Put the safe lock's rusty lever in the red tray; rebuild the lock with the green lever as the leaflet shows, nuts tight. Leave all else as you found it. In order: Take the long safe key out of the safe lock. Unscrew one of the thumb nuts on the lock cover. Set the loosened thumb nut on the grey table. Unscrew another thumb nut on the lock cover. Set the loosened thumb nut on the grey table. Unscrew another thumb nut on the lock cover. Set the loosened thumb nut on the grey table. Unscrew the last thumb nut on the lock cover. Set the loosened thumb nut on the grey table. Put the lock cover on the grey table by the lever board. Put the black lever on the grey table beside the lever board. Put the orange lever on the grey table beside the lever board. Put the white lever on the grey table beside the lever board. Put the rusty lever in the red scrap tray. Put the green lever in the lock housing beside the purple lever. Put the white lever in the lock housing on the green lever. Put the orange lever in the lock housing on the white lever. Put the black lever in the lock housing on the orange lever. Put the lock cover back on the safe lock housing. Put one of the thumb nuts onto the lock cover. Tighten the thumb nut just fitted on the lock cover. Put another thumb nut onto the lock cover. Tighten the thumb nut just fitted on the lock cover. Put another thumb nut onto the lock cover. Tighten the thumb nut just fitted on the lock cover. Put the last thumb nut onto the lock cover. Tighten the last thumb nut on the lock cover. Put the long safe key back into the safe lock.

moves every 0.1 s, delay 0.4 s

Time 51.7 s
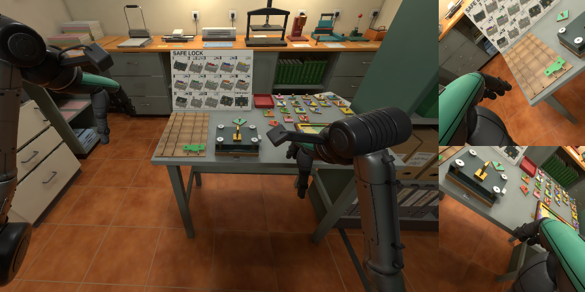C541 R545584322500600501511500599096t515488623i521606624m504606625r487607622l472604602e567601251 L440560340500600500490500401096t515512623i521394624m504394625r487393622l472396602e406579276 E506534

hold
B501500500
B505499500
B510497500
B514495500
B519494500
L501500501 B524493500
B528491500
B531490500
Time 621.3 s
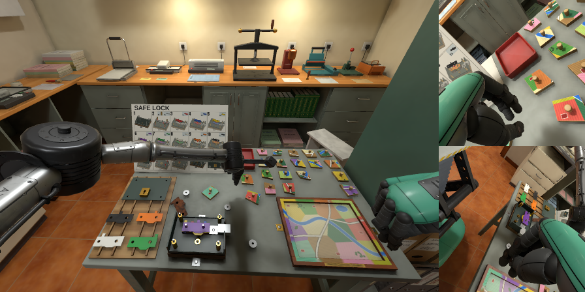C537 R573579289500600500400500508000t515559618i524548625m505540620r490542560l479541554e620574224 L515625365500600500490500400006t515464625i524442626m506445625r490460566l479461560e439548306 E506534

Lt501490496i499505498m499506497r500500498l500500497
Lt501488496i499506498m499507497r500500497
Lt501489496r500500497l501500497
Lr500500497l501499498
Lm500505497r500500497l500499498
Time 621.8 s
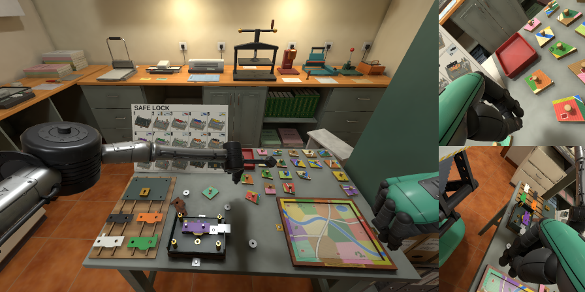C537 R573579289500600500400500508000t515559618i524548625m505540620r490542560l479541554e620574224 L515624365500600500490500400000t515458624i523448625m506449626r490460566l479461559e439548306 E506534

Lr500500497l500500498
Lr500500497l500500498
Lr500499497l500500498
Ll500499498
hold
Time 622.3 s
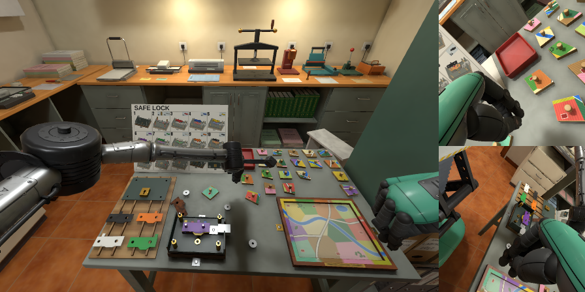C537 R573579289500600500400500508000t515559618i524548625m505540620r490542560l479541554e620574224 L515624365500600500490500400000t516457624i524449625m506451625r490460560l479460554e439548306 E506534

Lr499499499l500499499
R500501500
R500503500 L500499500r500499499l500499499
R500505500e499506501 Lr500498499e499502501
R500506500e500509502 Le498504502
R500508500e500511502 Le497506503
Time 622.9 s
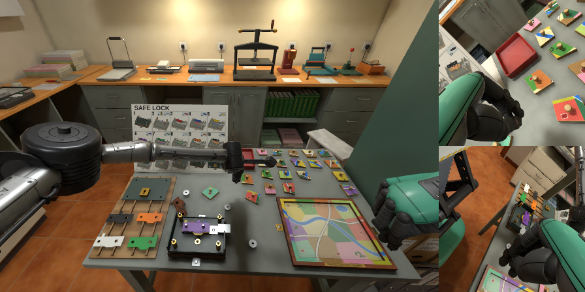C537 R573579289500600500400500508000t515559618i524548625m505540620r490542560l479541554e620574224 L515624365500600500490500400000t516457624i524449625m506450625r490459557l479459552e439548306 E506534

R500510500e500512501 L500498501e496505503
R500512500e500514501 Le496506503
R500514500e500516502 Le496508504
R499515500e499518502 Le495508504
R499516500e499520502 Le495509504
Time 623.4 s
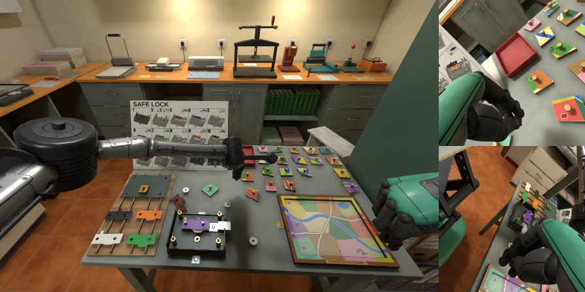C537 R573579288500600500400500508000t515559618i524548625m505540620r490542560l479541554e619574223 L514620364500600500490500400000t516457624i524449625m506450625r490457556l478458551e437546306 E506534

R500517500e500521502 Le495510505
R500519500499500500500e500523502 Le495512505
R500521500e499523502 L500498500e495512505
R500521500e499523501 Le495511505
R500522500e499525501 Le495512506
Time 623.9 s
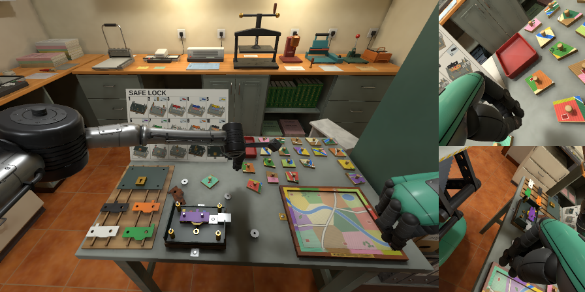C539 R573578284500600500400500508000t515559618i524548625m505540620r490542560l479541554e619574220 L514611361500600500490500400000t516457624i524449625m506450625r490457556l478458551e434541305 E506534

R500522500e499526502 Le495513506
R500523500e498527502 Le495514506
R500523500e498527501 Le496514506
R500521500e499525502 Le496514506
R500520500e499524503 Le497514506
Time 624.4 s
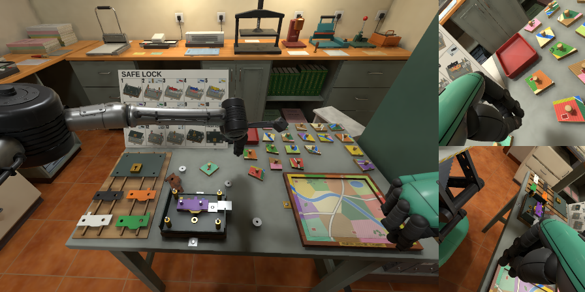C542 R572578280500600499400500508000t515559618i524548625m505540620r490542560l479541554e617575217 L513598356500600500490500400000t516457624i524449625m506450625r490457556l478458551e431535303 E506534

R500519500e499524503 Le497513506
R500519500e499524503 Le497513506
R499519499e499525503 Le497514506
R500519500e500525504 L500500499e498515507
R500519500e500526505 Le498515507
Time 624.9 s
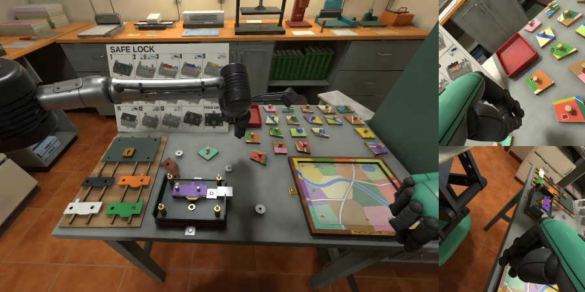C545 R572576274500600499400500508000t515559618i524548625m505540620r490542560l479541554e616575212 L513585350500600500490500400000t516457624i524449625m506450625r490457556l478458551e428530300 E506534

R500519500e500526505 Le498516507
R500518500e500525506 L500500500e499516507
R500517500e501524506 Le499516507
R500515499e502524507 L500500500e500516507
R500514499e501522507 Le500514507
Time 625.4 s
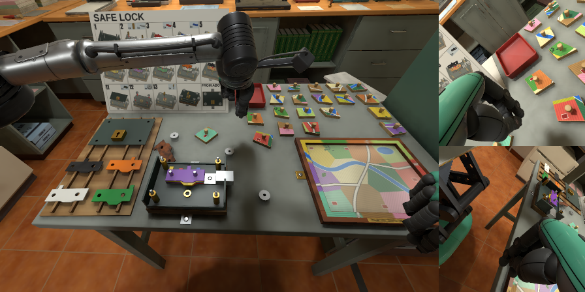C549 R571572268500600499400500508000t515559618i524548625m505540620r490542560l479541554e615574208 L512570344500600500491500400000t516457624i524449625m506450625r490457556l478458551e426523297 E506534

R500512500e500518505 L500500500e501511505
R499510500e500514503 Le501508504
R499508499e499512502 Le501507503
R500507499e499510502 L500502500e501507503
R500504500e500507501 Le501505502
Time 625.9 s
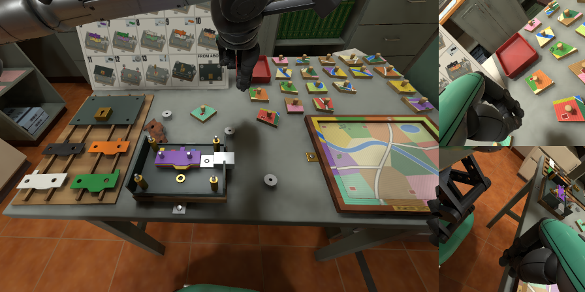C552 R570566261500600499400500508000t515559618i524548625m505540620r490542560l479541554e615572205 L511557337500600500491500400000t516457624i524449625m506450625r490457556l478458551e425517293 E506534

R500503500500500500500e500505501
hold
R500500499
hold
hold
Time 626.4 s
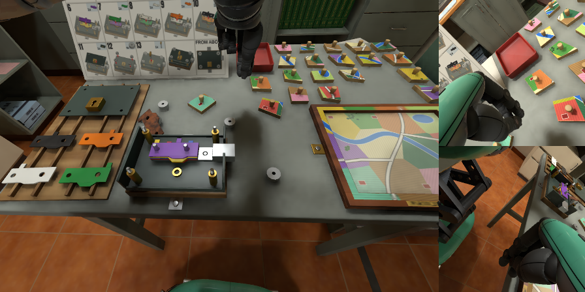C554 R570564259500600499400500508000t515559618i524548625m505540620r490542560l479541554e614572204 L511552335500600500491500400000t516457624i524449625m506450625r490457556l478458551e425515293 E506534

L500501500
Lm499504498
Lt500494498i499499500m499505496
Lt499511502i501484503m499511486r500500501
Lt499527504i496462503m499513468r500502503l500501501
Lt497546501i493454499m500506458r500502506l501503503
Lt499538499i494467497m501496466r500503506l501502507
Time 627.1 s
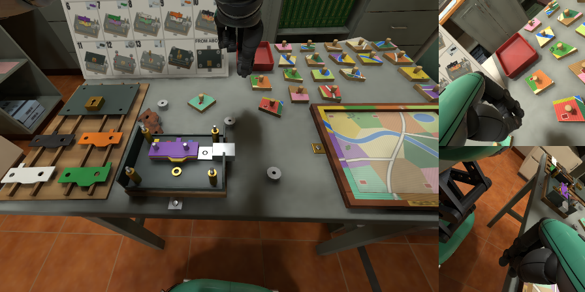C554 R570564259500600499400500508000t515559618i524548625m505540620r490542560l479541554e614572204 L511552335500600500491500400000t516456624i524449625m506450625r490457556l478458551e425515293 E506534

Lt501530495i495482495r500501506l500501504
Li497492497m501497495r500500504l500500503
Lm500499499r500500502l500500502
Lr500500501
Lr500500501l500500502
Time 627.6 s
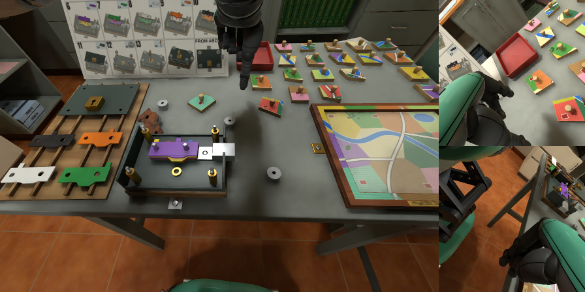C554 R570564259500600499400500508000t515559618i524548625m505540620r490542560l479541554e614572204 L511552335500600500491500400057t514501626i518400626m506459577r490460562l479461556e425515293 E506534

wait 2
L499500500t500497501i500501500
L494501498500503500500t500498501i500499500
L487502496501506500500t500494501i500502500
L480503495501509499500t500494502i500502501m500500499
L475504494502512499500t500490503i500506502m500500497r500500498l500500498
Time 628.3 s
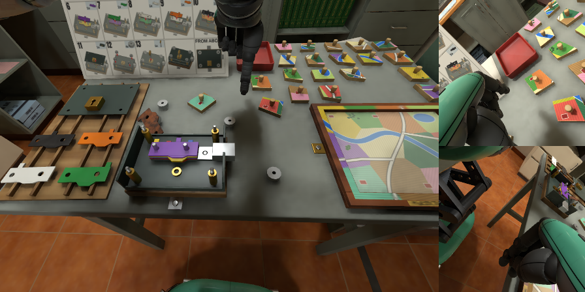C554 R570564259500600499400500508000t515559618i524548625m505540620r490542560l479541554e614572204 L511552335500600500491500400071t515512623i515397625m506457575r490460566l479461559e425515293 E506534

L470504492502514499500t500496500i500501499m500499500r500499500l501500500
L469504491502515499500t499497499i499503499m500500501r500500501l500500501
L468504491501516499500t499495498i499504498r500500501e460508475
R500500500 L467503492501516499500t500493496e462507472
L467503492502516499500t500491491i500502497e464509469
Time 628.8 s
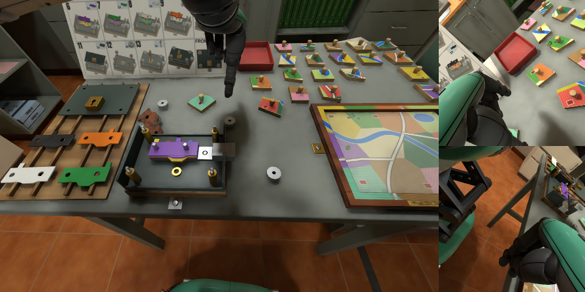C554 R570564259500600499400500508000t515559618i524548625m505540620r490542560l479541554e614572204 L502554333501600502476503403057t516502626i516404627m506457573r490460565l479461558e410519287 E506534

L467505491502516499500i500505490e467510468
L468505492502515499500t500493488i501510484e470508467
L470506494501514499500t500496499i500503499m500500499r500500499l501500499
L475505495502513499500t500498496i500499499m501500500r499500500l501500500
L478509495502512498500t501497495i501503493r499500500
